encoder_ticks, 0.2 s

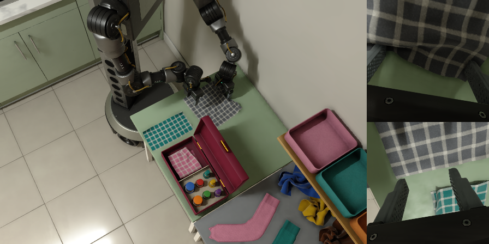R joints 9 5 -46 91 39 -97 -58, 406 -115 73, 6 -9 -99, 90 -43 9, 56. L joints 41 -5 -49 33 -50 -54 -32, 517 49 14, 0 0 -100, -87 49 0, 108. Torso joints 944. Base. Camera 714 -936 1753, -16 37 -91, 89 46 3
2156,2106,1522,3088,2494,941,1392,56,2512,1994,1491,2424,1474,1431,1684,108,944,0,0,2048

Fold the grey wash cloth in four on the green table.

2155,2106,1521,3088,2494,942,1393,56,2509,1998,1492,2440,1466,1425,1694,108,944,0,0,2048
